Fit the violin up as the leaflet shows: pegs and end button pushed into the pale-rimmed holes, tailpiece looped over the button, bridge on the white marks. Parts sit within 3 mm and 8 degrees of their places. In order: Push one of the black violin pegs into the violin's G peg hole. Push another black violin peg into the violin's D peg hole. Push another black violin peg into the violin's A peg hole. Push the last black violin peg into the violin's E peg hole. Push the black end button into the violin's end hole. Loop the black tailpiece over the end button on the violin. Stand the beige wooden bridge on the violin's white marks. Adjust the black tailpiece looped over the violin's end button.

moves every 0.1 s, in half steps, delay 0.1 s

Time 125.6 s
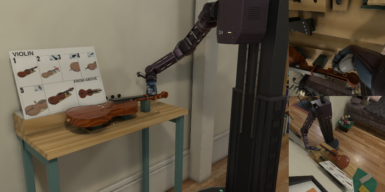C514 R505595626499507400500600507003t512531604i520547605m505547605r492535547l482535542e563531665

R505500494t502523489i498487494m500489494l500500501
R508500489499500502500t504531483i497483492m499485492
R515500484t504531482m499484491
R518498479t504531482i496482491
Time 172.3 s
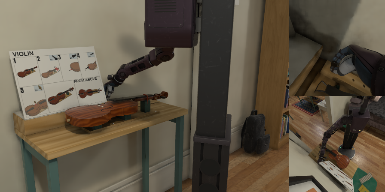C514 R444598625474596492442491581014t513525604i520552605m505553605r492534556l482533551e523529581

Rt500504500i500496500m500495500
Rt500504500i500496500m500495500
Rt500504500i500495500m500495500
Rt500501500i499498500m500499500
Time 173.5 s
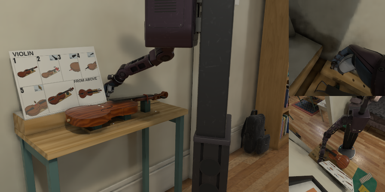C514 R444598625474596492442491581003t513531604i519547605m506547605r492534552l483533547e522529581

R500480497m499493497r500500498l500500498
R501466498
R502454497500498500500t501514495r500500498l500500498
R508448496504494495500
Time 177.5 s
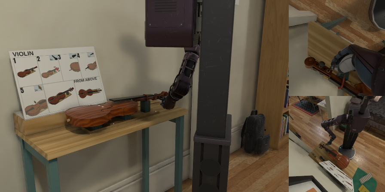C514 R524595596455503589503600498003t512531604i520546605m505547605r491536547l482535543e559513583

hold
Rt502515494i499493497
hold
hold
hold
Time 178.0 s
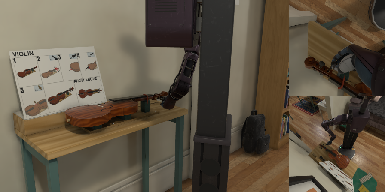C514 R524595596455503589503600498003t512531604i521546605m505547605r491536547l482535543e559513583

hold
R497500500
hold
hold
hold
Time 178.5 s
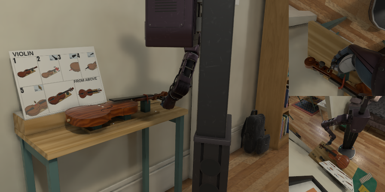C514 R524595596455503589503600498003t512531604i521546605m505547605r491536547l482535543e559513583

R497498500498500503500
R496498502495498506500
R495498504491496508500
R494500505490496510500
R492500507t503515494
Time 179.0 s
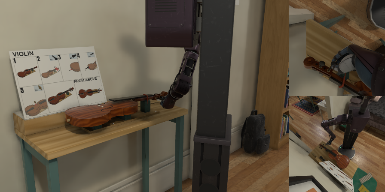C514 R524595597454505589499600494003t512531604i521546605m505547605r491536547l482535543e559512584

R491498508496498505500
R491498508
R492500507
hold
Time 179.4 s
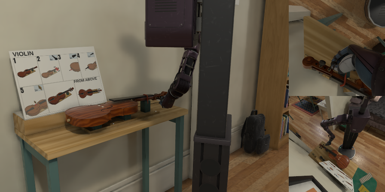C514 R522595599453506588496600491003t513531604i521546605m505547605r491536547l482535543e559510585

hold
hold
R494498501t503519493i497491497m499491496
R490498507t504528486i496486494m499486493
R485498514t505531482i496484492m499485491
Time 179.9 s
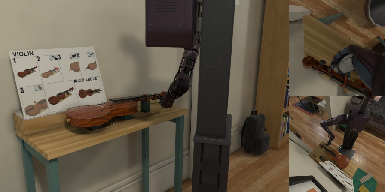C514 R522595599453506588496600491003t513531604i521546605m505547605r491536547l482535543e558510585

R481498518t505532482i496483492m500484491
R479498522i496482491
R477498520t504530483i498480490m500485492
R479498522i498480490m500486492
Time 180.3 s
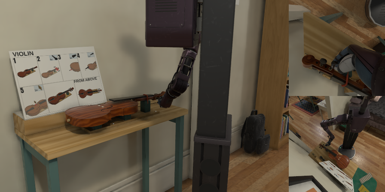C514 R520596601453506588496599491001t514532604i518547605m504545604r491536547l482535543e558509586

R479498522t502531483i496481491
R484500518
hold
R491498508
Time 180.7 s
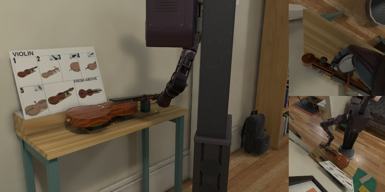C514 R519596603453506588496599491001t514532604i519546605m506545604r491536547l482535543e557509586

R495498504
R497498500
R501498498
R500498497
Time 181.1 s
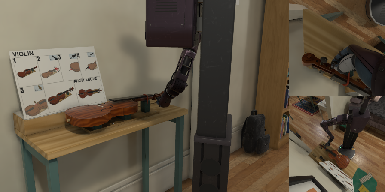C514 R519595603453506588496599491001t514532604i519546605m506545604r491536547l482535543e557509586

R500498497t501531483
hold
hold
hold
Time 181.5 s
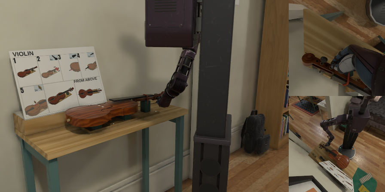C514 R519595603453506588496599491002t514532604i519547605m506546605r491536547l482535543e557509586

hold
R501500498
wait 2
R501500496
hold
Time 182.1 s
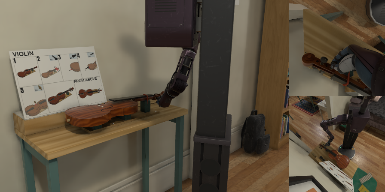C514 R519595603453506588496600491002t513532604i519546605m506546605r491536547l482535543e557509586

hold
R500498497502500497500t500531483i497482491m498486492
R498498499508500493500
R497500500510500490500
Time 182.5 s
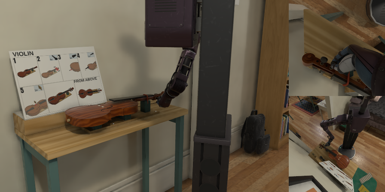C514 R519595603453506588497600492002t513532604i520546605m506546605r491536547l482535543e557509586

R497500500510500490500i496483492
R498500499506502492500
R501500496504502495500
Ri496485493
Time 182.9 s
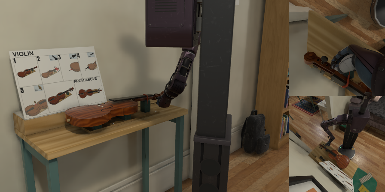C514 R519595603453504588502600497001t512532604i521545605m506547605r491536547l482535543e557511585

hold
Rt503531483i497484492m498484491
Rt505531483i500480489
hold
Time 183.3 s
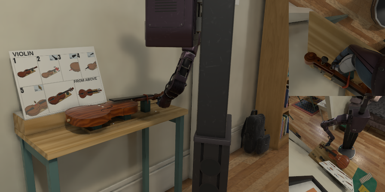C514 R519595603454504589503600497002t510532604i517546605m505547605r491536547l482535543e557512585

Ri497484492
Ri496487494
Rt502517493i498494497m500492496
R500498497t500499500i501500500m500499500
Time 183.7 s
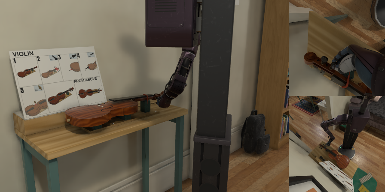C514 R519595603454504589503600497002t509532604i517545605m504547606r491536547l482535543e557512585

Rt501498500i503501500m500502500
Rt500496500i501503500m500504500
Rt501491500i501511500m500510499r500500501l500500501
Rt502489500i500513500m501511499r500499504l500499503
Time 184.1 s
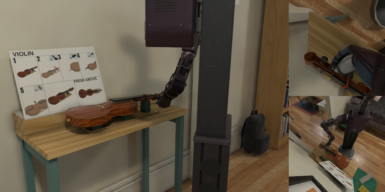C514 R519595602454504588503600497011t510527604i520549605m504552606r491536547l482535543e557511585

Rt502493500i500510500m501507499r500499503
Rt502497500i499504500m501503500r500499505l501498504
Rr500500503l501499503
Rr500501503l500500502
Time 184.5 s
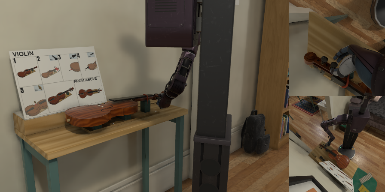C514 R519595602454504588503600497027t512519604i520559605m505559605r492535552l482533547e557511585

Rr500500502l500500501
Rl500500502
hold
Rr500499501
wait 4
R497500500
hold
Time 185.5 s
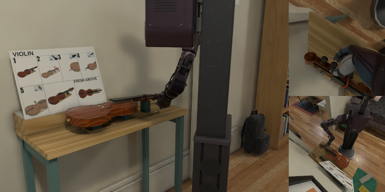C514 R519595602454504588503600497027t512519604i520559605m505559605r492534555l482533550e557511585

hold
hold
R500500497504500495500
R500500497508500493500
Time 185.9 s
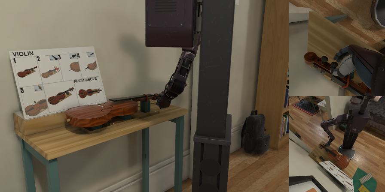C514 R519595603454504588503600497027t512519604i520559605m505559605r492534555l482533550e557511585

R497500498511502488500
R497498498514504485500
R497498498514504485500
R498498499511504488500
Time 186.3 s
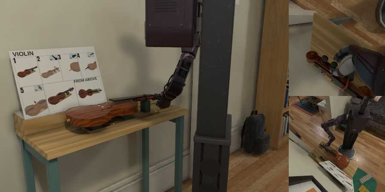C514 R519595603455500589512599506027t512519604i520559605m505559605r492534555l482533550e557515583

hold
hold
hold
Rt500504500i500496500m500495500
hold
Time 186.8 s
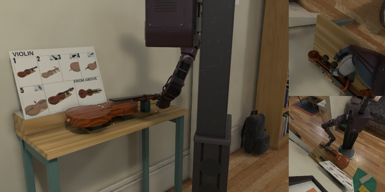C514 R519595603456499590514599508027t512519604i520559605m505559605r492534555l482533550e556516583

Rt500504500i500496500m500495500
Rt500503500i500496500m500495500
Rt500503500i500496500m500495500
Rt500503500i500495500m500495500
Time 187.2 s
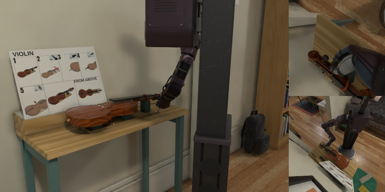C514 R519595603456499590514599508016t512524604i520553605m505553605r492534555l482533550e556516583

Rt500503500i500495500m500495500
Rt500503500i500495500m500495500
Rt500504500i500495500m500495500
Rt500499500i500495500m500500499
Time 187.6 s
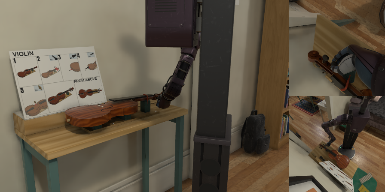C514 R519595603456499590514599508007t512527604i520548606m505548606r492534555l482533550e556516583

Rt500502499i500498499m500497498
Rt502517494i498492496m500491495r500500499l500500498
Rt504530485i496485492m499484491r500500497l501500498
Rt505535480i496481490m498482489
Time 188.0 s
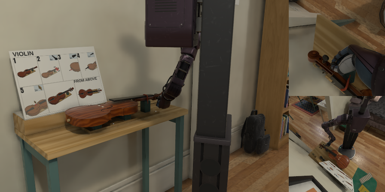C514 R519595603456499590514599508003t513530604i520546605m506546605r492534555l482533549e557516583

R500500497499500502500m498482489l501500498
R500500497496498505500i498481490r500500498
R498498499490498510500i498481490m498481489r500500498l500500498
R498498499486498515500r500500498l500500498
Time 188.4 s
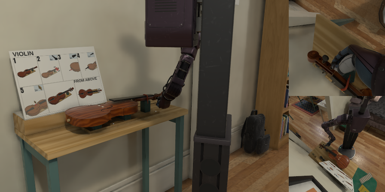C514 R519595603456500590512599507001t512531603i519545605m505546605r492534552l483533547e557516583

R496498502485498516500
R494498505490498513500i496482491m498481488r500500498l500501498
R491498508494500508500
R488498509498500503500
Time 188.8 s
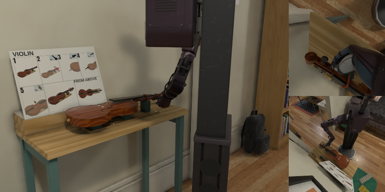C514 R519595603455503589503600498001t512531603i520545605m506546605r492534549l482534545e557512585

R491498508r500501498l500501499
R494498505
R497498500
R501498496
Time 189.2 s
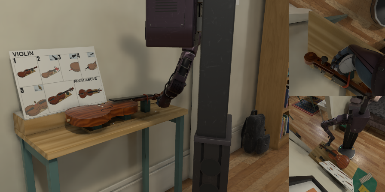C514 R519595603455504589503600497001t513531603i521545605m506546605r492534548l482535544e557512585

R502498494
Ri495483491r500501499l500500499
hold
hold
